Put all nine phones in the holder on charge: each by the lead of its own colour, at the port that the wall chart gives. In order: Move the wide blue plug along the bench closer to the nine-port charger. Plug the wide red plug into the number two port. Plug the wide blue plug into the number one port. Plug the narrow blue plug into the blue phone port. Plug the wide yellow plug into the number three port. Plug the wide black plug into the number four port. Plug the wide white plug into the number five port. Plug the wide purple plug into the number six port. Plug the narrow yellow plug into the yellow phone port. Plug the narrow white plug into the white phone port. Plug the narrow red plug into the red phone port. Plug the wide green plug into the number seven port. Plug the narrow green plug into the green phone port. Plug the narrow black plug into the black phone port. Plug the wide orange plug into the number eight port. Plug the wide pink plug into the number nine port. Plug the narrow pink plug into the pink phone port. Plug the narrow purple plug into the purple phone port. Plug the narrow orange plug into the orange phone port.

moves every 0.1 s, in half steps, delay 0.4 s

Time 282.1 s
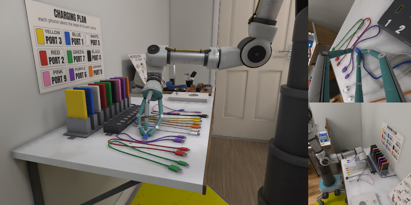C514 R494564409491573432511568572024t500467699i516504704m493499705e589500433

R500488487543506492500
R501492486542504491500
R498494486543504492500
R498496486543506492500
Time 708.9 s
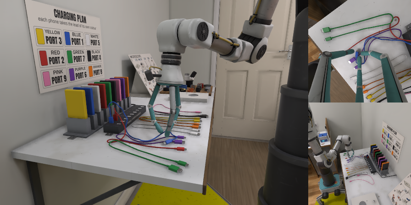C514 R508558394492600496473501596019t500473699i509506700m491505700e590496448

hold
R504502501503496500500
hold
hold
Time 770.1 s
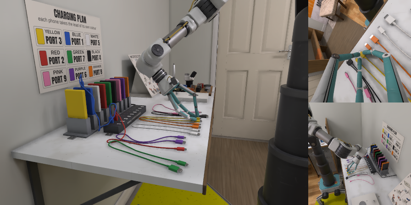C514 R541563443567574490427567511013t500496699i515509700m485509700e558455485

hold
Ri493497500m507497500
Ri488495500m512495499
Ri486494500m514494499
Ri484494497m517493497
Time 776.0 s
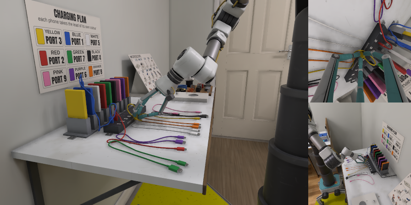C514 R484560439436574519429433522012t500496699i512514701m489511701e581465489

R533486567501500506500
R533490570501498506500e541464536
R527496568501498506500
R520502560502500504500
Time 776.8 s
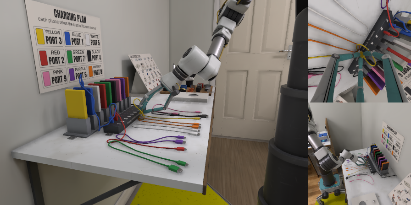C514 R490558454434572520431431521012t500496699i512514701m489511701e591458496

R508512533500500503500
hold
hold
hold
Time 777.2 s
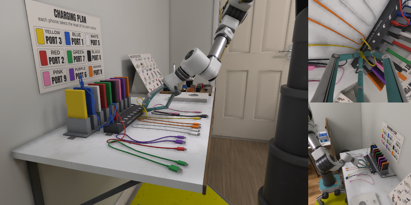C514 R491560462433571520432430521012t500496699i512514701m489511701e595456498

R493500502e487498500
R484498505e483498500
R480498507e481498498
R481498506
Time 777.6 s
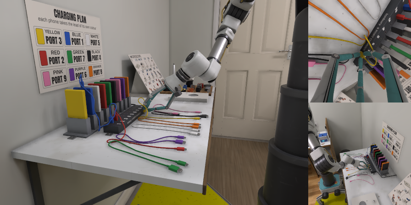C514 R492560465432570520433429520012t500496699i512514701m489511701e596456498

R485500506
R486500505
R486502505
R486502505i496490498m502494499
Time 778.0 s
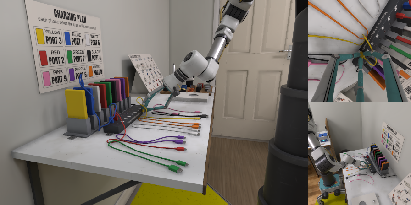C514 R489560466432570520433429520012t500496699i512513701m489511701e593455498

R486502505i494484496m504490497
Rt500502499i491481494m507489496
Rt500506497i488482493m509492496
Rt500511495i485483493m512498496
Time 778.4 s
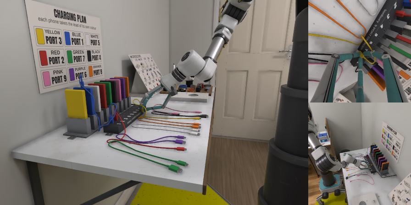C514 R487560466432571520432429520012t500495699i512512701m488509701e593455498

Rt500515494i482492494m514503497
hold
Rt500502501i498516502m500504502
Rt500500502i501521502m499503502
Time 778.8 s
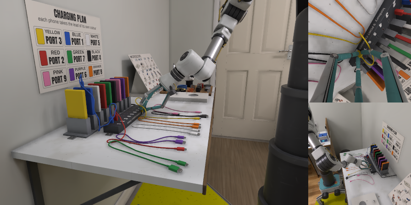C514 R486560467432570520433429520009t500492699i512495698m488501699e592456498

Rt500499504i504523503m499504503
R486498505i506524503
R482498507t500498501i506524504m501502501
Rt500500498i497517502m502503501
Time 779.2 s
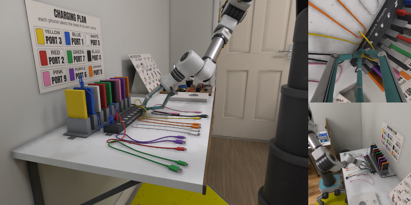C514 R487560466432571520432429521005t500497699i511496698m490506699e592456498

Rt500501496i494494500m502505500
R488504503t500502495i494485498m502508500
Rt500507495i496484498m501511501
Rt500510495i498492498m500514502
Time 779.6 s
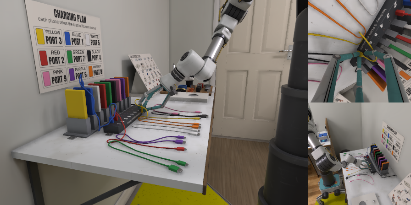C514 R487560466432571520432429520017t500493701i517521702m490503700e592455498

Rt500513498i495489497m498516504
Rt500510501i498492498m493515503
Rt500508503i500493498m488513501
Ri501494498m488501498
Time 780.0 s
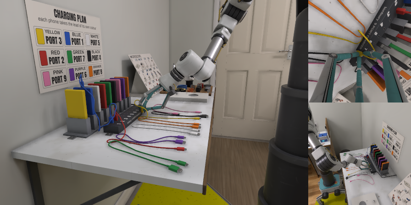C514 R486560467432571521432429521008t500494696i512511701m493505698e592456498

Rt500509500m495494498
Rt500510497i499497498m501493499
Rt500511494i497500499m503495499
Rt500507495i496502500
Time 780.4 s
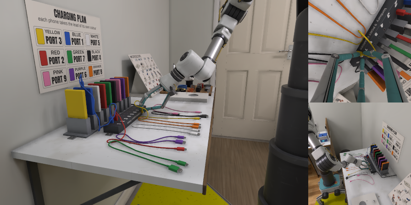C514 R487560466433571520432430521019t500494701i514511701m484519699e592456498

Rt500505495i494503501m501498500
Rt500506494i494503502
Rt500508495
Rt500510497i501499501
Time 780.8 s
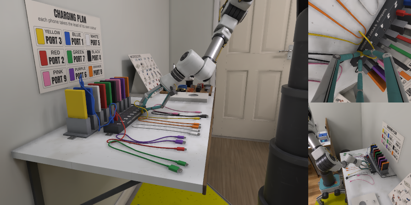C514 R487560466433571520432430521017t500496700i515511700m482512698e592456498

Rt500512500i503498500
Rt500508503i505497499
Rt500508502i506496497m500500499
Rt500508501i506495497
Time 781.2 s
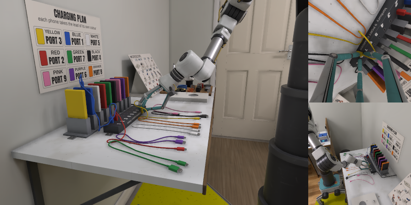C514 R486561467433571520432430521016t500494696i510515702m483511698e592456498

Rt500508498i508499498m494503502
Rt500508495i513507500m490505502
Rt500503496i506508502
Rt500501496i500505502
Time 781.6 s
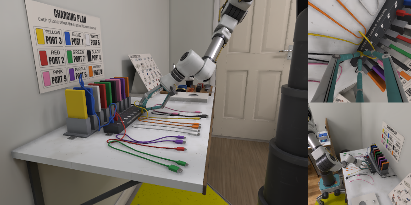C514 R487560466433571520432430521016t500496701i516511700m483510697e592455498

Rt500503495
Rt500506495i497499500
Rt500510497
Rt500511500i499500500
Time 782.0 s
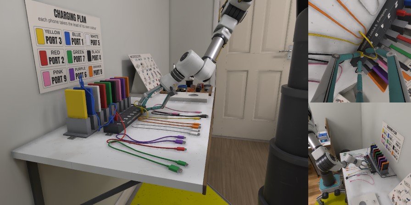C514 R486560467433571520432430521032t500494699i526517701m474515699e592456498

Rt500508502
Rt500508502
Rt500508502
Rt500509500
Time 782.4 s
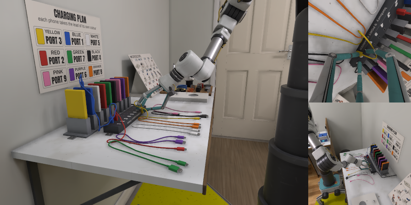C514 R486561467433571520432430521031t500494697i524516701m473515699e592456498

Rt500509497
Rt500509494
Rt500503495
R486498505t500502495
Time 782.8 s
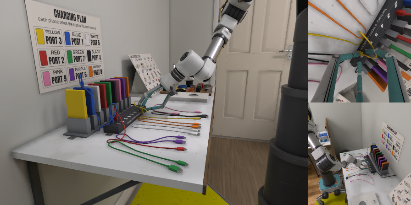C514 R487560466433571520432430521029t500496702i523517701m473515699e592455498

R494498505t500504495
R498500506t500507496
R500502507t500510499
R501504508t500508502
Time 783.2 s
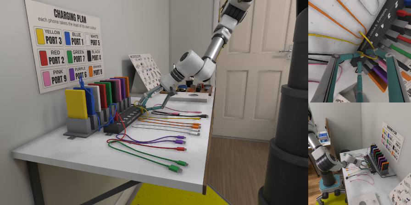C514 R486561467433571520432430521031t500494698i523517701m473515699e592456498

R499504512t500508502
R496506515t500507502
R495506516t500505501
hold
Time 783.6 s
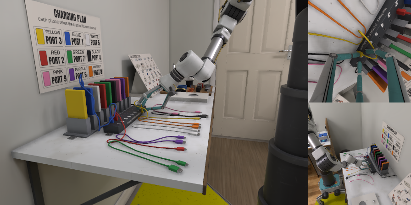C514 R487561467432571520432429521029t500497698i523517701m473515699e592456498

R491504516t500502497
Rt500499496
Rt500495497m499500501
Rt500499496i500499500
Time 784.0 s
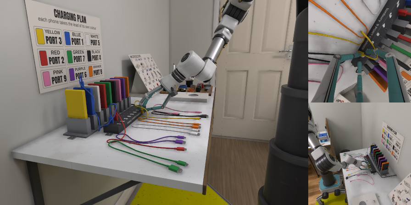C514 R488561467432571520432429520028t500498701i523517701m473515699e593456498

Rt500502498i500498501m499500501
Rt500506500i500499501
Rt500508503i500498501m500499500
Rm501499499
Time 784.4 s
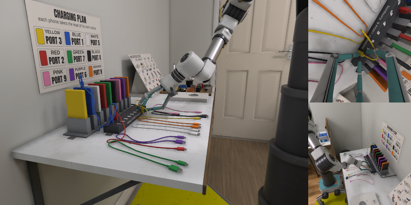C514 R487561469432571520432429520032t500492697i523517701m473516700e593456498

R495500504t500508502i500496499m501498498
R492498504t500509500i500495498m501499499
R489496504t500509498i500495497
R489494504t500509495m499501501
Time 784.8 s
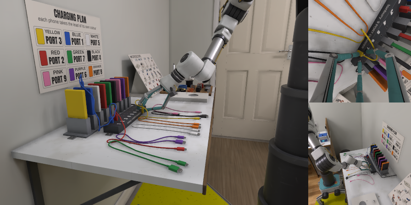C514 R487561469432571520432429520031t500495699i523518702m472516700e593455498

R489492504t500504495i500500499
R489492504t500501496i500503501
Rt500502495i500503502
Rt500507495i500502502
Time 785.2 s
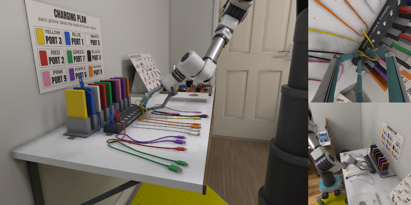C514 R488561468433571520432430521028t500496702i523514700m474515699e593455498

R497498500t500511496
Rt500513499
Rt500508502
Rt500508502
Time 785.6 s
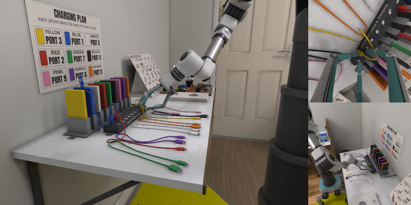C514 R487560469432571520432429521032t500493696i524516701m472515700e593455499

R490498503504500501500t500507502
R489500502517500498500t500507500
R487500498528500493500t500507497e458516483
R485502496536500492500t500504495e450522477
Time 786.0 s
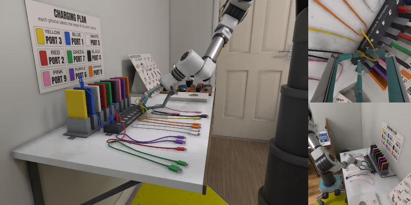C514 R488560468432571520432429521030t500496700i523516702m472515700e594455499

R485500496533500492500t500498497
Rt500498496
Rt500501496
Rt500506497
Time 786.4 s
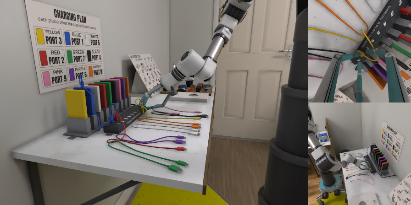C514 R488560468435571527430430514030t500496701i523516702m472515700e589457497

Rt500510499
R499500502502500501500t500508503
Rt500508503
Rt500508502
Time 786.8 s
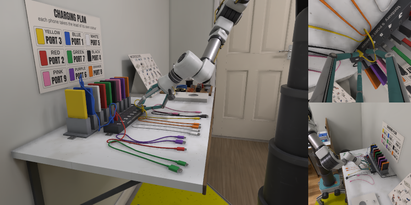C514 R486560468437569535428431506032t500492696i523516702m472515700e586458495

Rt500509499
Rt500509496
R487500508500502497500t500506495
R480496510496504485500t500501496
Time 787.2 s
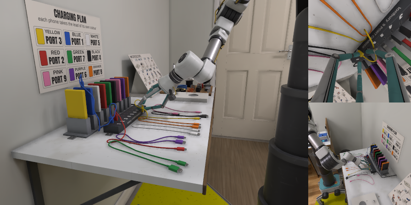C514 R487560468437569535428431505030t500495701i523517702m472515700e586459495

R477492510492508474500t500500496
R476492509489510464500t500503496i502498500
R476492509489510462500t500508496i502497499
R477492510490510460500t500514497i503496500e434468498
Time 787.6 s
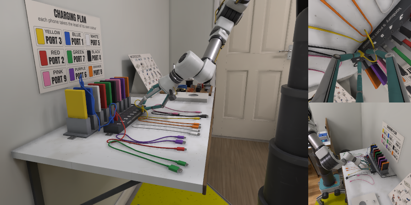C514 R487560468438570535427432506030t500496699i523517701m472515700e585458495

R474494511490510460500t500511500i504495501e429470492
R472494511489510462500t500509502i505495502e425470487
R473496512489508464500t500510501i506495502
Rt500515498i506497503
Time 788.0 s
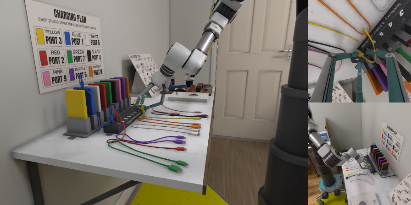C514 R485559469458585533414452515034t500490698i523517700m473515700e578454496

Rt500524492i507500504
R491508508i507504504
Rt500525491i508507503
Rt500525491i509508502
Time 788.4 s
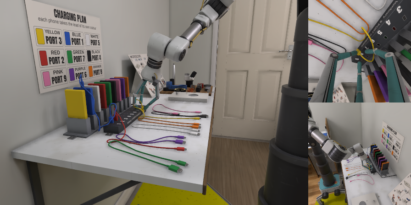C514 R484558469478593528407471522036t500483704i522513701m473515700e568449495

Rt500525490i509509501
Ri493495498m514492500
Rt500525490i490491498
Rt500524490
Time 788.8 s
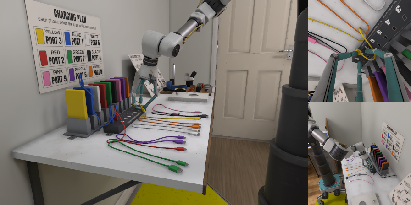C514 R485557469479594528406473522034t500488702i523515702m473515700e568448495

Rt500524490i495494499
Rt500524490i498496499
Rt500524490i497496499
Rt500524490i496495499
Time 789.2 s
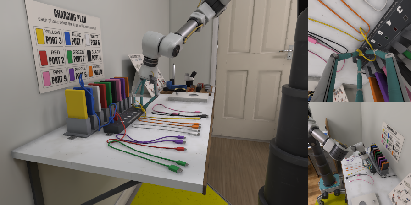C514 R485558469480594528406474522018t500491700i515513700m485508700e567449494

Rt500524490i495495499
Ri495495498
Rt500523490
hold
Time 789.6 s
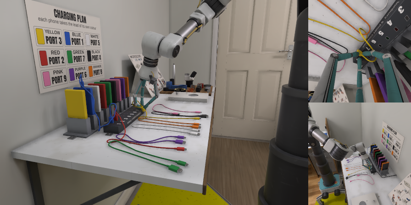C514 R485558469480594528406474522013t500492699i511510699m486507700e567449494

hold
Rt500521492
Rt500520493
R484500508501498506500t500519494
R488500506503490512500t500518495
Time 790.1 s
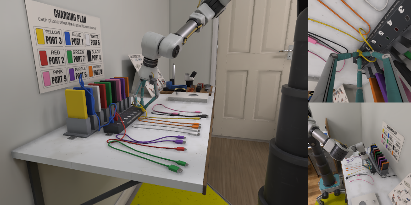C514 R485559469481594528406474522012t500491699i510510698m486507700e567449494

R492502504506482519500
R495504504505476524500
R495504504504476521500
R491502506502484517500
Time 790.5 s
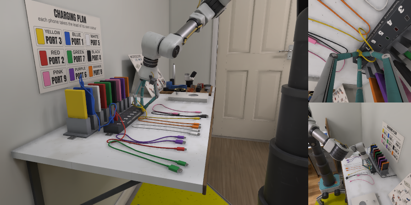C514 R485558469477593528406471519013t500490700i509509698m486507700e568449495

hold
hold
hold
R488500509487498508500
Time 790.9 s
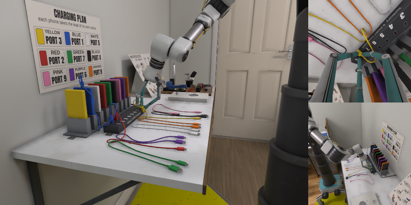C514 R485559468466590527407463508012t500490700i508510698m486507700e574449497

R490500513473498512500
R492500517462500514500
R492500517461500516500
R489498514472500511500
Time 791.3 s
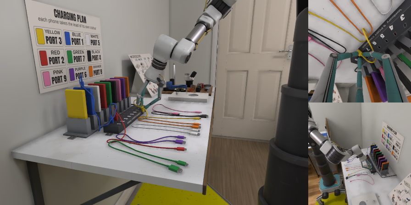C514 R485559468465590526408462508012t500490700i508510698m486507700e576449497

hold
Rt500508498
Rt500513496
Rt500519494
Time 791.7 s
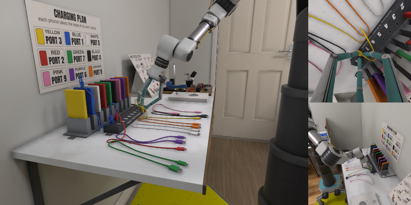C514 R486559469459591506411458517012t500491700i508510698m487508700e584445502

Rt500521493
R486500502508500496500t500523492
R482498501517500488500t500524490
R477498498522500481500e427498481
R477498498523500480500e422498477
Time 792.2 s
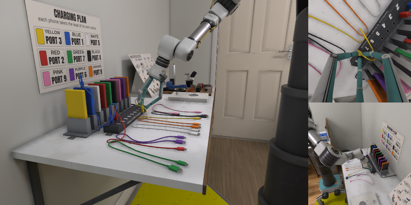C514 R486559469458591504411458518012t500490700i508509698m487508700e585445502

R477498500516502485500e442500481
hold
R484498505504500501500
hold
